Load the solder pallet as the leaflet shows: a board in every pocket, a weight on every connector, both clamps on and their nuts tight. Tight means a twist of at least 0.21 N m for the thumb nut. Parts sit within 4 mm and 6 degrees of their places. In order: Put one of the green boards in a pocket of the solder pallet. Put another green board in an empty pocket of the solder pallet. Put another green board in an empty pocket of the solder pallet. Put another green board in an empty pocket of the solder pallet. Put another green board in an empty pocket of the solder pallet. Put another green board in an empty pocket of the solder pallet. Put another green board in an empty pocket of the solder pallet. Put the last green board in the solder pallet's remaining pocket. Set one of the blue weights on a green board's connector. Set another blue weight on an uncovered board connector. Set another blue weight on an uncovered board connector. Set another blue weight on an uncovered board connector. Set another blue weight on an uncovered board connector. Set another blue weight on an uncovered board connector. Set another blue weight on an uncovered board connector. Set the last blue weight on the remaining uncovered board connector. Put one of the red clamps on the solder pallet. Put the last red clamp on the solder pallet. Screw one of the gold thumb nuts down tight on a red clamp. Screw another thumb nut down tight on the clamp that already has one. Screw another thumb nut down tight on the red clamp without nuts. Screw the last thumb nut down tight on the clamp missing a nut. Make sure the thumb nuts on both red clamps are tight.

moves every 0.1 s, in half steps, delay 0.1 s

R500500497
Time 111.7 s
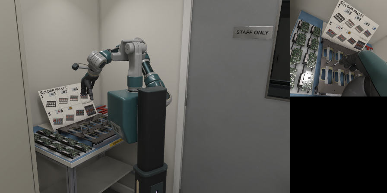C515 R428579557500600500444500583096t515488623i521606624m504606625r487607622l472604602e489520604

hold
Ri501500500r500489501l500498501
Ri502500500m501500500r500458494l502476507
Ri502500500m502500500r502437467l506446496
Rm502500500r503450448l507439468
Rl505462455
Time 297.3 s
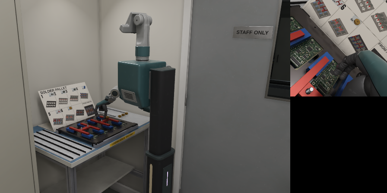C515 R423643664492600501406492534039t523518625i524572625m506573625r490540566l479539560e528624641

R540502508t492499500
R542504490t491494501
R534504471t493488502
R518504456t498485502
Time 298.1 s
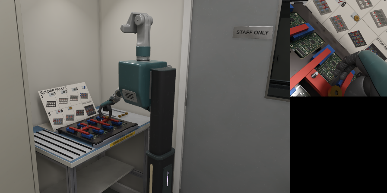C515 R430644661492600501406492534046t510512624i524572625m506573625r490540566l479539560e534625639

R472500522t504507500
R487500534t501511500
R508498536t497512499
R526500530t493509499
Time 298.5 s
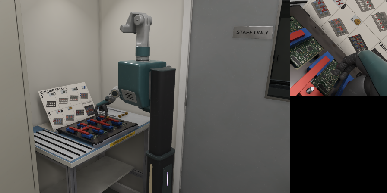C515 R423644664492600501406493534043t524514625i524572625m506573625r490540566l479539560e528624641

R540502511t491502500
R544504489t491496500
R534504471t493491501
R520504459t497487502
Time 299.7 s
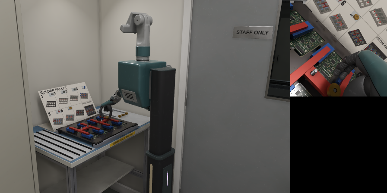C515 R432644663492600501406492534040t515517625i524572625m506573625r490540566l479539560e536624640

Rt500505499
hold
hold
R486500488t500505499
R472500478t499505500
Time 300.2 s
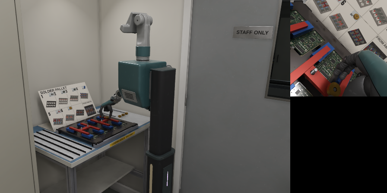C515 R432644663492600501406492534039t515519624i524572625m506573625r490540566l479539560e537624640

R462498485
R458498503t501509500
R470498524t500511499
R485498535
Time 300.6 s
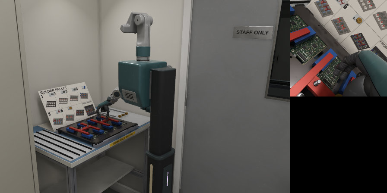C515 R426644660493600501406493534040t517517625i524572625m506573625r490540566l479539560e530625640

R508498536t496505499
R526500526t497500500
R536500506t498496500
R537498486t500494501
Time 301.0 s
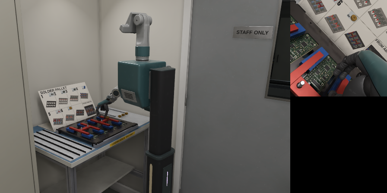C515 R426644668492600501406493534030t515528623i524572625m506573625r490540566l479539560e530623643

R528500470t501490501
R513502459t502489502
R492502457t505490501
R472500464t507495501
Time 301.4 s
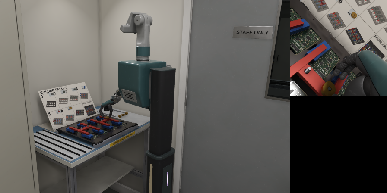C515 R432644665492600501406492534036t510521624i524572625m506573625r490540566l479539560e537624641

R461500483t507500500
R459500504t505504500
R473498524t502505500
R489498532t499505500
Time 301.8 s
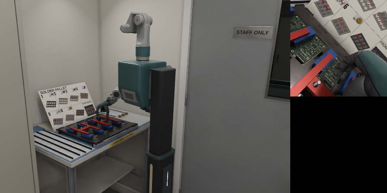C515 R425644661493600501406493534042t519515625i524572625m506573625r490540566l479539560e530625640

R509498533t496506500
R527498528t493504500
R540502511t491499500
R543504492t490493500
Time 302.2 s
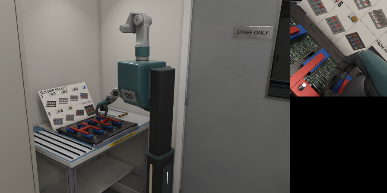C515 R425644667492600501406492534030t522528624i524572625m506573625r490540566l479539560e530623642

R534504471t493488501
R516504457t498485502
R493502456t501488502
R473500462t505493501
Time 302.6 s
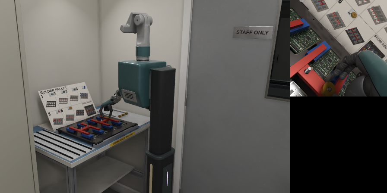C515 R432644665492600501406492534036t508522623i524572625m506573625r490540566l479539560e537624641

R462500485t505499501
R461500503t506504500
R470498524t504508500
R484498536t501514499
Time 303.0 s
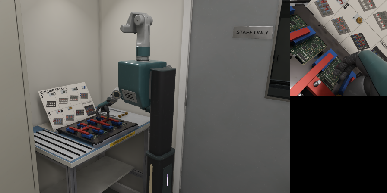C515 R426645661493600501406493534050t515507625i524572625m506573625r490540566l479539560e530625640

R508498539t497513499
R529498534503492500500t493511499
R540502516502454499500t491505500e545472536
R542504490500414500500t492498500e545456556
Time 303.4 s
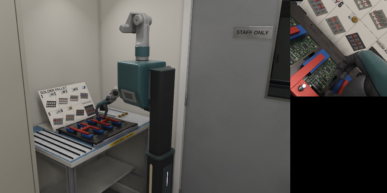C515 R425644667492600501406492532031t520526624i524572625m506573625r490540566l479539560e530623643

R540502470500394500500t494493501e530452560
R534498459500388500500t497494501e498456553
R520496469503386493500t502496500e456460548
R508498487507386490500t503498500e419460548
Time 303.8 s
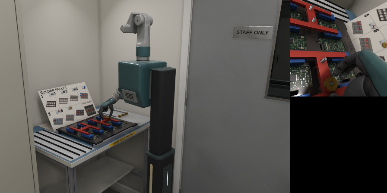C515 R434644663493600497407493463034t512523624i524572625m506573625r490540566l479539560e536614654

R500498497505386494500e404462538
R502496499500394497500
R502496496499432498500
R502496496499474498500
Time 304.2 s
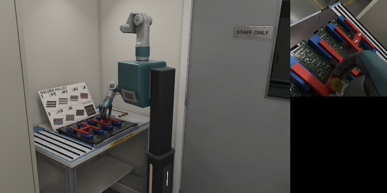C515 R434644662499600500464499407036t515521624i524572625m506573625r490540566l479539560e518606662

hold
hold
R500502497t500502500i500498500m500498500
R502502496t500508500i500492500m500492500
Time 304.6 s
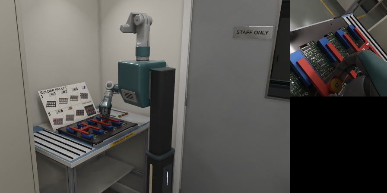C515 R435644662499600499475499403036t515521624i524572625m506573625r490540566l479539560e515605663

R502500496t500511500i500489500m500489500
Rt500511500i500489500m500489500
Rt501502499i500499499m500499499l500500499
Rt502515495i499496498m500494496r500501498l500500498
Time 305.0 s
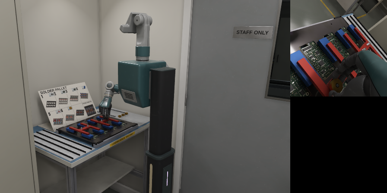C515 R435644662499600499475499403020t515528625i524563626m506565626r490540566l479539560e515605663

Rt503528489i498490496m500488494r500500497l501500497
R500498497501504502500t504531486i498487495m499485493r500500497
R499498496501528502500t502525491i498489497m499486495r500500497l501501497
R498498497500556500500t502521493i498490497m499487495r500500497
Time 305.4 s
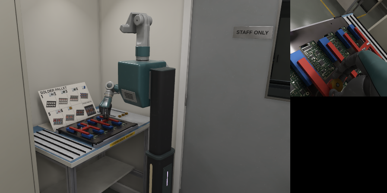C515 R435644662499600499474499404018t515531623i524562625m506565625r490540564l479539557e516605663

R498498497500578500500t502524491i498489496m500485494r500500497l500500498
R496500498502590499500t504529488i498488495m500484493r500500497l500500498
R497500500500596500500t505532486i498486495m499482492l500500498
R496500501501596502500t507532486i498487495r500501497l500501498
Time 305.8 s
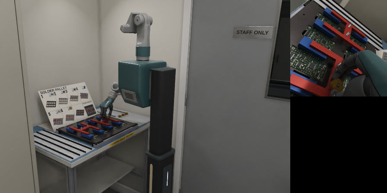C515 R435644661500600499429499430017t512531624i523561624m507565625r490540560l479539554e528609660

R497500502503594500500i498488496l500501498
R498500504503590500500t510532486
R498502504501580502500t513531487r499501499l500501499e515534455
R498502504501570502500
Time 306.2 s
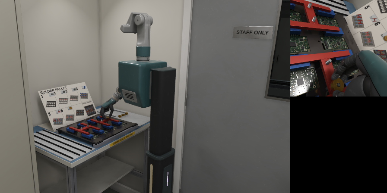C515 R435645661499600498400499491015t507532623i525559624m505566625r490541557l479541552e538615653

R499500506502560499500t516531486m500481491r500501499l500501499
R500500507503548498500t518531486r500501499
R500500507503528498500
R500500507502512499500t520531486m500480491r500501499
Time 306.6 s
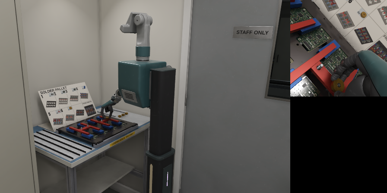C515 R434645661498600498406499533015t505532622i525558624m505566625r490542556l478542551e538621644

Rt521532486
hold
Rt515524491i497492497m499484493
R500502507t506509498i499497499m499494498
R500504507t500499500i500501500m499500500
Rt500499500i500502500m500501500
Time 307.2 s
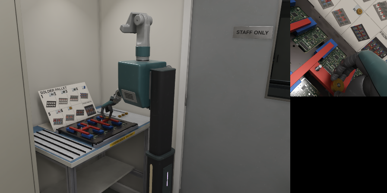C515 R434645661498600498407498537015t505532622i525558624m506566625r490543556l478542551e537622643

R502502506t501499500i500503500m500502500
R502500506t502498500i500504500m500503500
R502498506t503493501i499507501m500505500r500499502l500499501
R502490499t506488501i500513501m500510500
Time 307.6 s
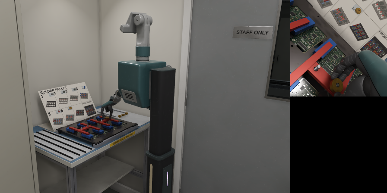C515 R434645662498600499407498538021t505529623i526562624m506568625r490543556l478542551e537622643

R503480498t507490502i498515501m500507500r500498506l500499504
R509478516t506495501i498509501m500503500r500499504l501499503
R514484541t504499501i498502500m500499500l501499506
R522498570502498499500r500500502
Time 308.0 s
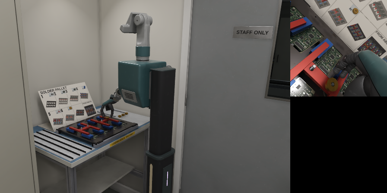C515 R435642664498600499407499538044t512518624i524577625m506577626r490541561l478540554e537621645

R531512588t502500500l500499504
R535520598500496500500i500499500r500500502l500500502
R535522598r500500502
R533522599500496500500r500500502
